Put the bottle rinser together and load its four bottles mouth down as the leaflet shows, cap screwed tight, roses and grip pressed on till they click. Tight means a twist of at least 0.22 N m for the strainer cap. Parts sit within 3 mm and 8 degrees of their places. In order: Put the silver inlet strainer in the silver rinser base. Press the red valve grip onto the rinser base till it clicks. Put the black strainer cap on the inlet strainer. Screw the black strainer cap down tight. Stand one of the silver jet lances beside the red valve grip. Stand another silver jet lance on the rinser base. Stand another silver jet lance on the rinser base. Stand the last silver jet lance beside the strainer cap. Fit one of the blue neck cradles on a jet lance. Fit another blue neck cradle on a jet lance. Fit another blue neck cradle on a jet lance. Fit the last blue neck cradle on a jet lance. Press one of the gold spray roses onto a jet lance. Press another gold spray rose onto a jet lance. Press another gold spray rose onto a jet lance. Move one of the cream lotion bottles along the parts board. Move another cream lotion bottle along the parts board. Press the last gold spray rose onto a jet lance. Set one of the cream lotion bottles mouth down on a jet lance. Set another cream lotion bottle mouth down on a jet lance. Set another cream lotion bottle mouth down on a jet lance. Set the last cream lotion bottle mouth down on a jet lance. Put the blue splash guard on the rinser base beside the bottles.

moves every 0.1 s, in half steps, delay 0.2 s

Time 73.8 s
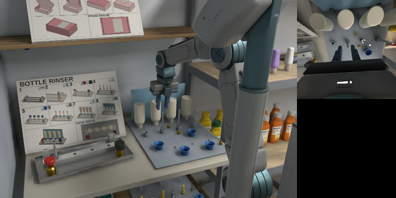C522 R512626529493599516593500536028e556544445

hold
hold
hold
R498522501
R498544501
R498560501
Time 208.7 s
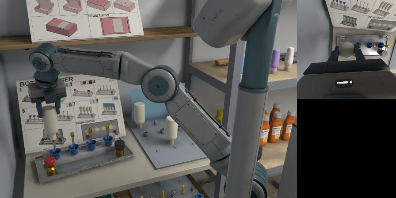C522 R411605470482594529585500552046e506565437

R500544500
R502546499
R500548500
R500546500
R501540502
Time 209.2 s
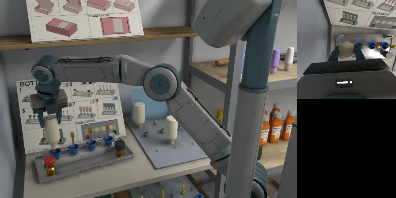C522 R411616470482594529585500552046e508564438

R502530501
R502516499
hold
R500500500
hold
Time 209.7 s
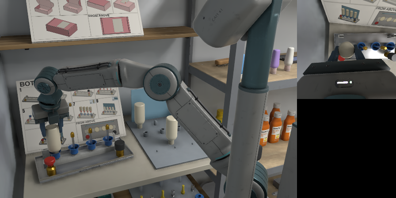C522 R411623470482594529585500552046e508564438

R500500500500500500517
hold
hold
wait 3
R500474500
R502448499
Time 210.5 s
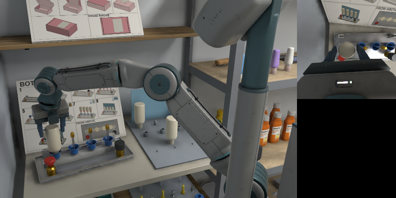C522 R411624470482594529585500552063e508564438

R507444502
R516456506500498500500
R535470515498498499500
R558476521
R580478531497498497500e570454511
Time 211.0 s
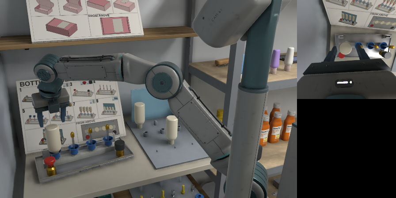C522 R413613471482594529585500553063e509562438

R595478533495498497500e582452510
R604484535495498497500
R605490533495498497500
R605498533495498497500
R605506535495498497500
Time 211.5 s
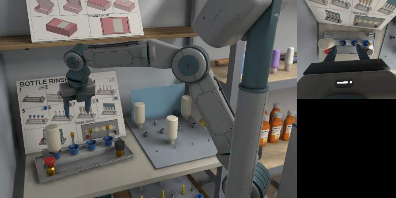C522 R436608479483595525584500554063e528551439

R605510533495498495500
R604512531
R604512531497498497500
R604512531495498497500
R604512531495498495500
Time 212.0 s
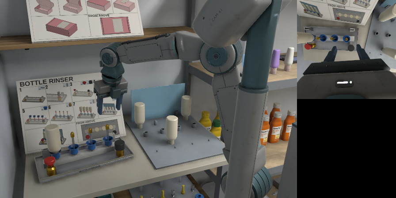C522 R463610488485596522583500556063e547543434

R604512531495498495500
R604512531
R605516533497498497500
R603522533495498497500
R600524532495498497500
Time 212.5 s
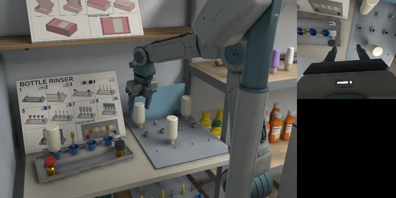C522 R490614496487598518582500558063e559539426

R599526532497498497500
R594526530497498497500
R574522525
R551514519499500498500
R527508509
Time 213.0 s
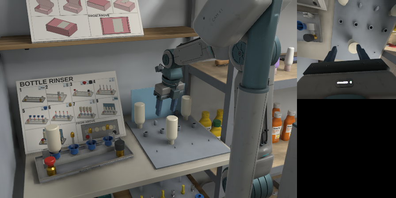C522 R516620505489598514581501559063e564539423

R509502504499500498500
R500500500
hold
hold
hold
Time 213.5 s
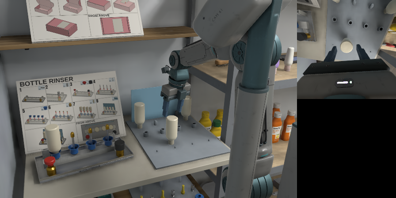C522 R520621507489598514581500559063e565539423

R498516499
R498534499
R498544499
R499544498
R500534500
R500524500
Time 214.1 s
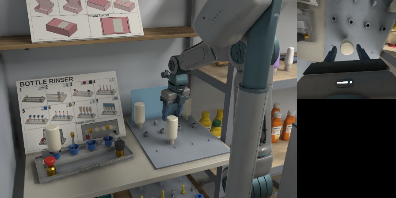C522 R520627507490598514581500559063e564539425

R502512499
hold
R500500500
hold
R500500500500500500460
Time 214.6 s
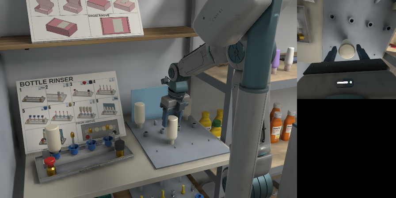C522 R520633506489598514581500559063e563539427

R500500500500500500460
R500500500500500500460
R500500500500500500490
R500500500500500500490
R500500500500500500490
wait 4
R500478500
R500458500
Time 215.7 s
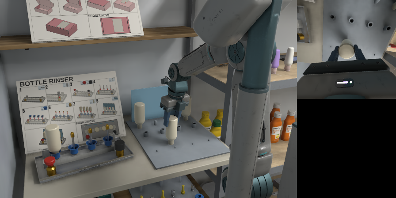C522 R520633506490598514581500559047e563539427

R498446499
R491448496500498500500
R471450492500494500500
R452450485500492500500
R432446480500488500500
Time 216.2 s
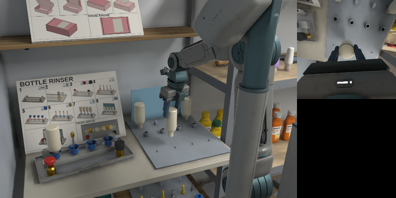C522 R519622506489598514580500560047e564539424

R421440477500486500500
R411442473500486500500
R407450472500488500500
R402460470500490500500
R400468468498492501500
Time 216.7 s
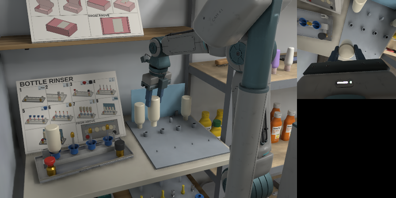C522 R499607500488598513573500569047e562539424

R398474469
R398478469501496502500
R397482467501494502500
R399482466500494500500
R400486470500490500500
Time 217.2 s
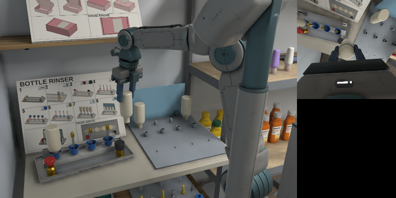C522 R473599491488599512569500573047e553541432

R403490472501486502500
R405496473501482502500
R407500474500478500500
R409504474500474500500
R414504477501474502500
